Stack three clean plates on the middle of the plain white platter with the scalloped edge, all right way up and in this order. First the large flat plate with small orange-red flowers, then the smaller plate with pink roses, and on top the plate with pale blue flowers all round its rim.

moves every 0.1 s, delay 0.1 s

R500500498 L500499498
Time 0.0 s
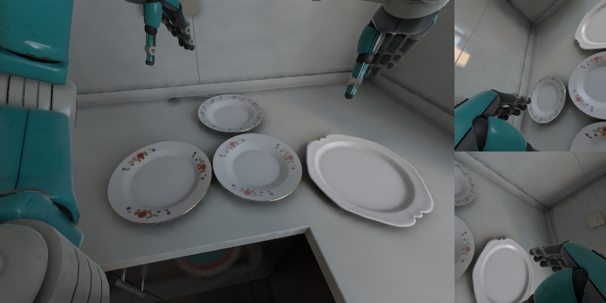C546 R542526306500600500556500583063t510492581i514569582m503570583r492570580l481569568e558511249 L480523322500600500444500417063t510508581i514431582m503430583r492430580l481431568e443530295 E535545

E490500
E464500
E431499
E404499
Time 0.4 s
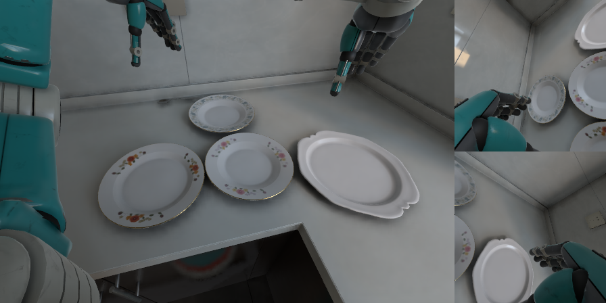C546 R535526309500600499549500587063t510492581i514569582m503570583r492570580l481569568e556511253 L472523320500600500451500413063t510508581i514431582m503430583r492430580l481431568e437530290 E530545

E393498
R501499498 E403499
E431499
hold
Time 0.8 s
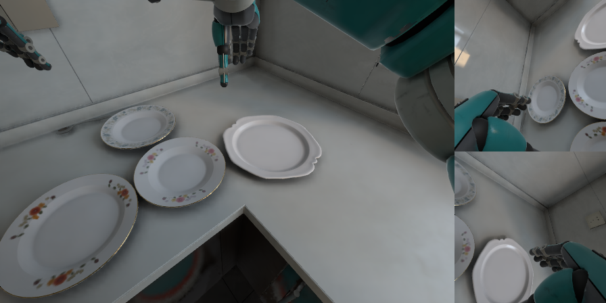C546 R498526315500600500507500600063t510492581i514569582m503570583r492570580l481569568e541511274 L436523299500600500492500400063t510508581i514431582m503430583r492430580l481431568e417530257 E505545

hold
hold
hold
hold
hold
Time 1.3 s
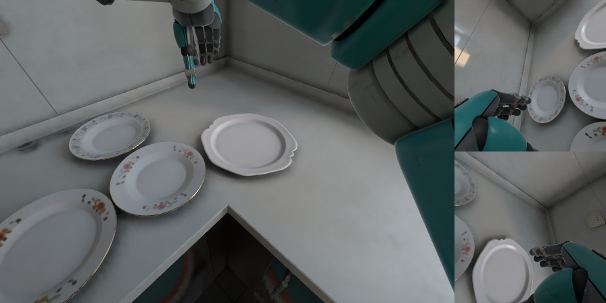C546 R490526314500600500499500600063t510492581i514569582m503570583r492570580l481569568e536511277 L430523293500600500501500400063t510508581i514431582m503430583r492430580l481431568e415530249 E500545

hold
E510500
E533500
E565500
E597500
E622500
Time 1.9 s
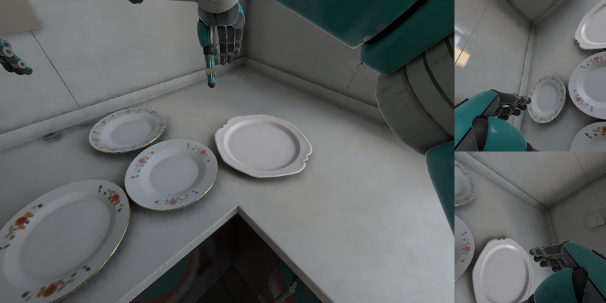C546 R501526315500600500511500599063t510492581i514569582m503570583r492570580l481569568e542511273 L439523301500600500489500401063t510508581i514431582m503430583r492430580l481431568e418530260 E507545

E635500
E634500
E619500
E592500
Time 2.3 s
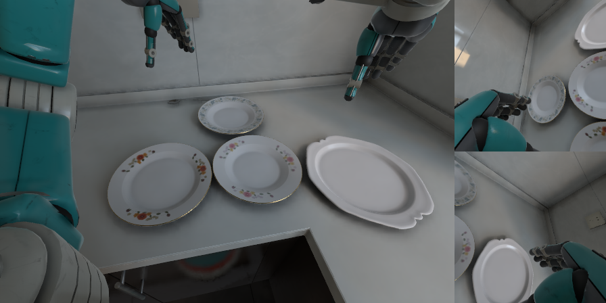C546 R547526302500600499562500578063t510492581i514569582m503570583r492570580l481569568e560511244 L487523323500600500438500422063t510508581i514431582m503430583r492430580l481431568e448530299 E539545

E556500
hold
L500500498
hold
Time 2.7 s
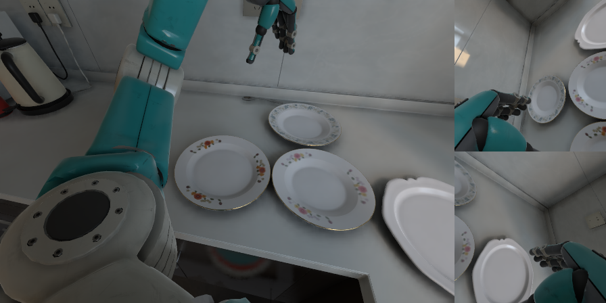C546 R568526284500600500584500555063t510492581i514569582m503570583r492570580l481569568e562511225 L518523323500600500416500445063t510508581i514431582m503430583r492430580l481431568e473530313 E557545

hold
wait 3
L501499499501500499500
L503499502502500498500
L506500506503500496500
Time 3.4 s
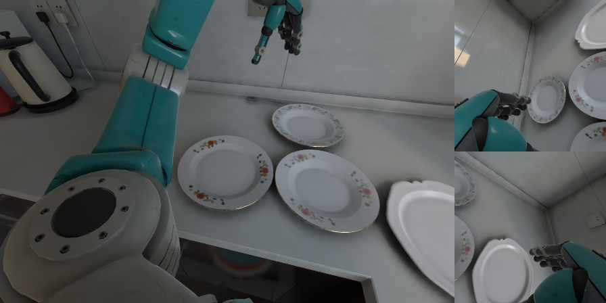C546 R569526284500600500584500554063t510492581i514569582m503570583r492570580l481569568e562511225 L519523323500600500416500446063t510508581i514431582m503430583r492430580l481431568e474530313 E558545

L510500510505500493500
L513500515508501491500e503508500
L514499520512501489500e504510500
L515499525515500488500e501512500
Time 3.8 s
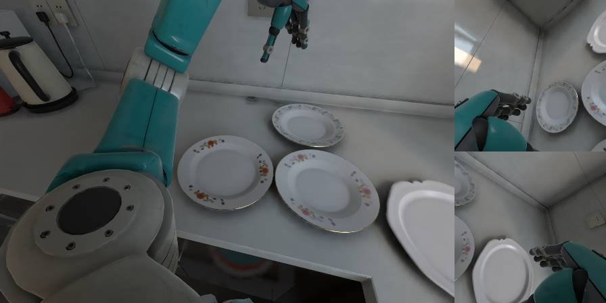C546 R569526284500600500584500554063t510492581i514569582m503570583r492570580l481569568e562511225 L524523328509599508416512447063t510508581i514431582m503430583r492430580l481431568e474532313 E558545

L514498529519499488500e501511500
L511497534524498489500e499515499
L508496537528497490500e500515499
L503495539533496492500e497516498
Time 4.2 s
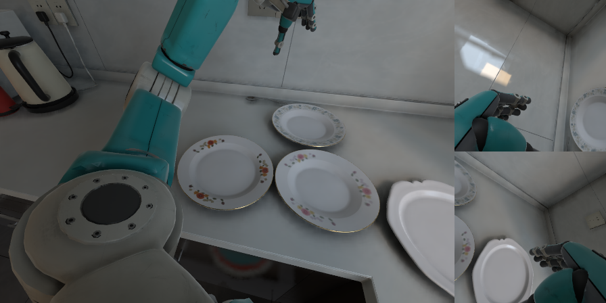C546 R569526284500600500584500554063t510492581i514569582m503570583r492570580l481569568e562511225 L530522342525590535421540454063t510508581i514431582m503430583r492430580l481431568e473537313 E558545

L497494539538495496500e496518497
L492493536542494500500e494518496
L488493531546493505500e493518495
L485493523549493510500e491517494
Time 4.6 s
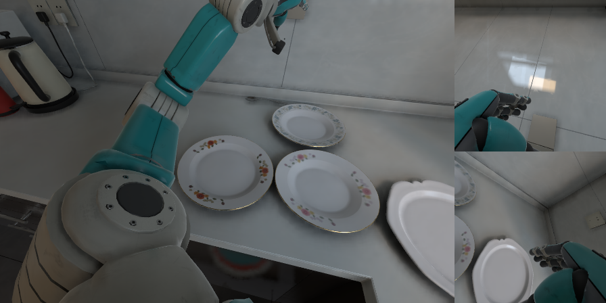C546 R569526284500600500584500554063t510492581i514569582m503570583r492570580l481569568e562511225 L530519361526557578426564478063t510508581i514431582m503430583r492430580l481431568e471544312 E558545

L483495515551494516500e489518492
L482499507553494522500
L481506502553493528500
L481514499552493534500
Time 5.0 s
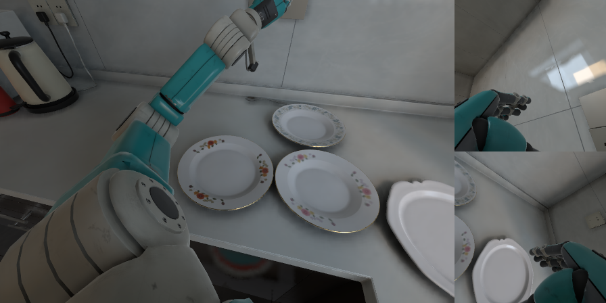C546 R569526284500600500584500554063t510492581i514569582m503570583r492570580l481569568e562511225 L522516369512492599413547515063t510508581i514431582m503430583r492430580l481431568e465551308 E558545

L481524495550494538500
L482533490548497541500
L483542486545502544500
L481550484540506546500
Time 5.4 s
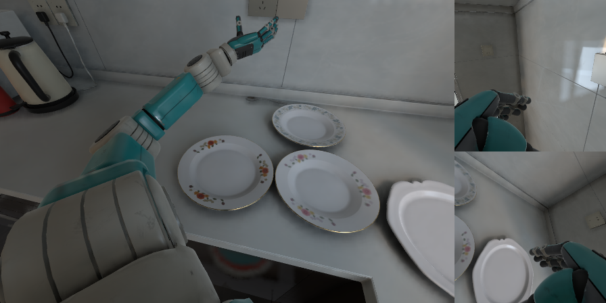C546 R569526284500600499584500554063t510492581i514569582m503570583r492570580l481569568e562511224 L515524368528435571404478518063t510508581i514431582m503430583r492430580l481431568e457555304 E558545

L476555484534509546500
L468556484528511544500
L461554483522514542500
L456550481516516539500
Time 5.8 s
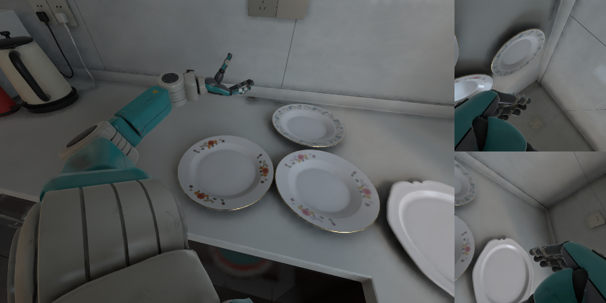C546 R569526284500600500584500554063t510492581i514569582m503570583r492570580l481569568e562511225 L506548361578445530442418500063t510508581i514431582m503430583r492430580l481431568e449553299 E558545

L454544480510516535500
L454537479506516531500
L456529478502516527500
L459521478499514522500
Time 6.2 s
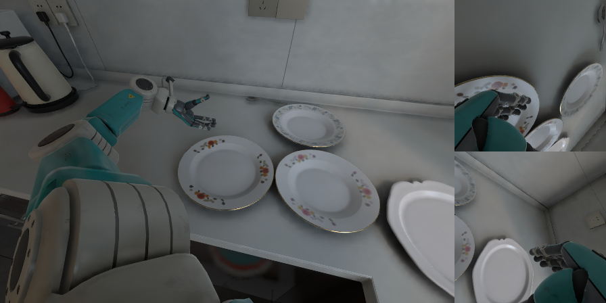C546 R569526284500600500584500554063t510492581i514569582m503570583r492570580l481569568e562511225 L487569352600491502491401492063t510508581i514431582m503430583r492430580l481431568e444550296 E558545

L465514480498512518500
L472509483497510514500
L479505487497508510500
L486502491498505506500
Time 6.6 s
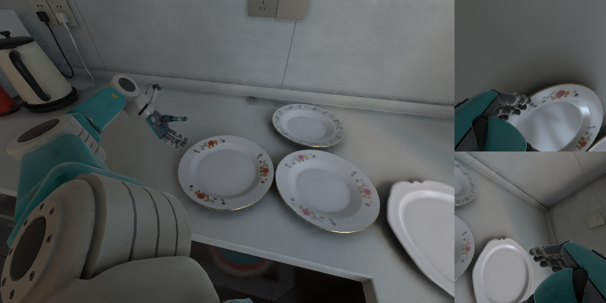C546 R569526284500600500584500554063t510492581i514569582m503570583r492570580l481569568e562511225 L471577344597519484518402494063t510508581i514431582m503430583r492430580l481431568e442547294 E558545

L493501494499502503500
hold
hold
hold
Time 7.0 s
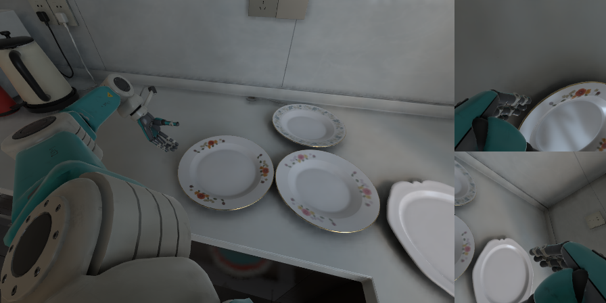C546 R569526284500600500584500554063t510492581i514569582m503570583r492570580l481569568e562511225 L467579342595524479524403495063t510508581i514431582m503430583r492430580l481431568e441546294 E558545

hold
hold
L500497497
L500497496
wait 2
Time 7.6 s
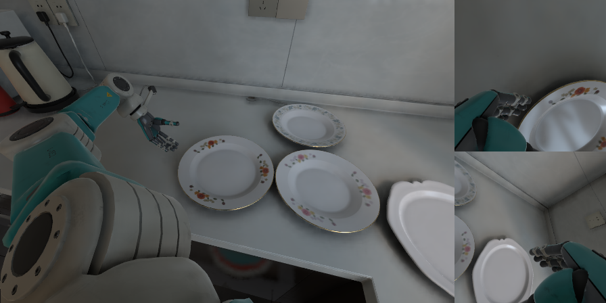C546 R569526284500600500584500554063t510492581i514569582m503570583r492570580l481569568e562511225 L467578341595524479523403495063t510508581i514431582m503430583r492430580l481431568e441546294 E558545

hold
L500501498t500491501i500509501m500510500r500510500l500507504
L500502498t500488501i500512501m500512500r500512500l500509504
L500503499t500488500i500512500m500512500r500511500l500510504e504504503
L500503499t500490500i500509500m500512500r500512500l500510502
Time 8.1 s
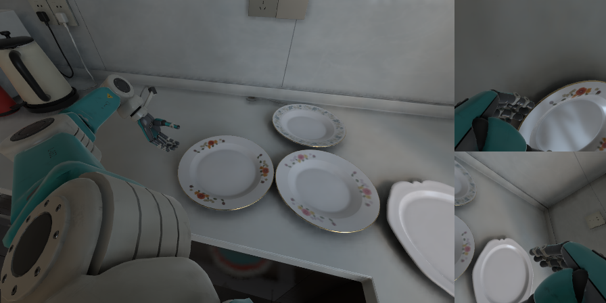C546 R569526284500600500584500554063t510492581i514569582m503570583r492570580l481569568e562511225 L467579341595524479523403495048t510498583i514441583m503440583r492440580l481439571e441546294 E558545

L500505498t500489500i500510500m500512500r500512500l500512501
L500506497t500494500i500502500m500501500r500506500l501506500
L500506497500500499500t501479495i500510498m500504499r500505500l501505499
L500507498t500495499i500504499
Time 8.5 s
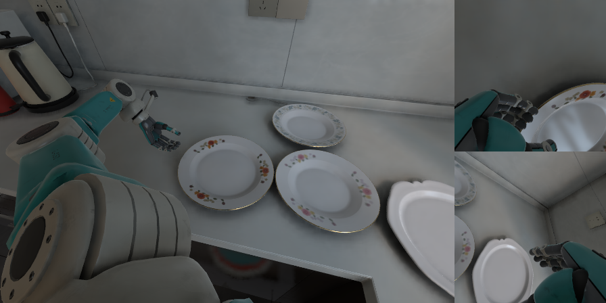C546 R569526284500600500584500554063t510492581i514569582m503570583r492570580l481569568e562511225 L467582341595524479523403495028t510487582i514449583m503449583r492451580l482450572e441548294 E558545

L500507498t502482494i500513497m500509498l500502500
L500507498t499506502i500500501m500502501
L500507498t499507502m500500501
L500506499500500499500
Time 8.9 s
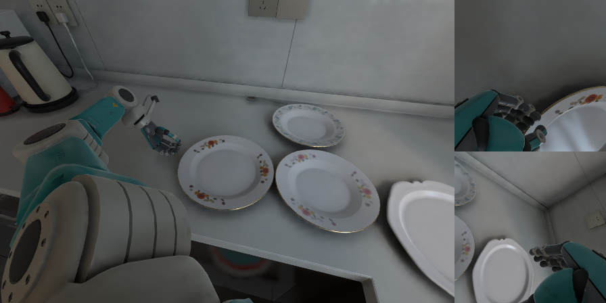C546 R569526284500600500584500554063t510492581i514569582m503570583r492570580l481569568e562511225 L467585341595523479522403495011t510477581i514457582m503455582r492454580l482452572e442549294 E558545

L501506498i500498500
L502506498
L502506498
L502505498500500499500
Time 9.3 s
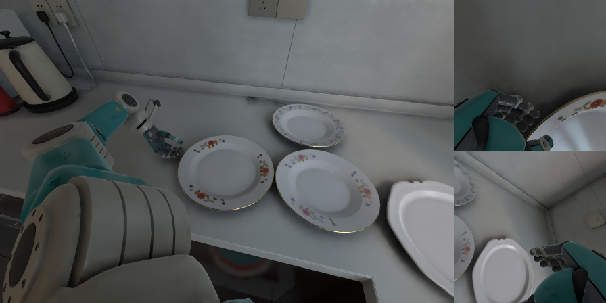C546 R569526284500600500584500554063t510492581i514569582m503570583r492570580l481569568e562511225 L468588341595522479522402495020t510484582i514454583m503454583r492454580l482452572e443550295 E558545

L503505498
L503504497
L502503497
L501503498
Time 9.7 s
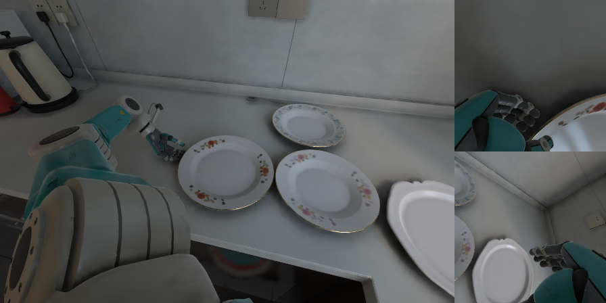C546 R569526284500600500584500554063t510492581i514569582m503570583r492570580l481569568e562511225 L469591341595521479521402495019t509484582i514454583m503456582r492454580l482452572e444551296 E558545

Lm500496500
Lm500494501
Lm500492501
Lm500491501
Lt500505500i500495500m500485501r500495500l500495500
L502499497500500498500t500517500i500483500m500472499r500487501l500485498
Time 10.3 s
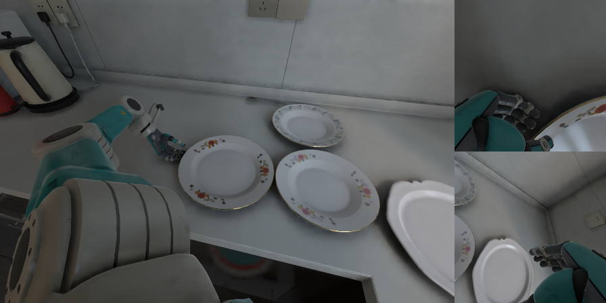C545 R569526284500600500584500554063t510492581i514569582m503570583r492570580l481569568e562511226 L469591342595522479522403495017t509484582i514454583m503459582r492454580l482452572e445551297 E558545

L502497497t500523499i500479500m500461496r500478500l499482496
L501497497m501461494l500486496
L499498498i500492499m501464491r500488498l500493497
L498499499499500498500i500493498m502470490r500492498l500497498
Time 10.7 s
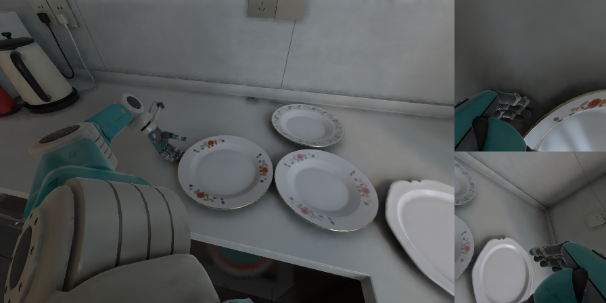C545 R569526284500600500584500554063t510492581i514569582m503570583r492570580l481569568e561512226 L470589342595522479521402495056t509505582i514436584m502441584r492436582l481434569e444551297 E558545

L498498499i500493498r500493498
L498498499500500499500i500494498m502474489r500494498
L498498499m502476490r500495499
L498498499r500497499
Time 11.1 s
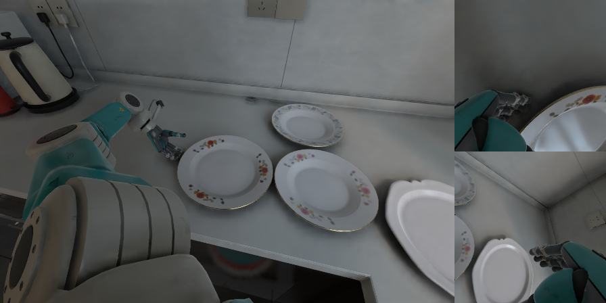C545 R569526284500600500584500554063t510492581i514569582m503570583r492570580l481569568e561511226 L470587342596519479519402496063t509508581i514430582m503432583r492429580l482433569e443550296 E558545

L499498499500500499500i500501500m501479491r500501501
L500498499i500502501r500503501
L500498498i500502501m501483492r500503501
L501499498m502486493r500502500
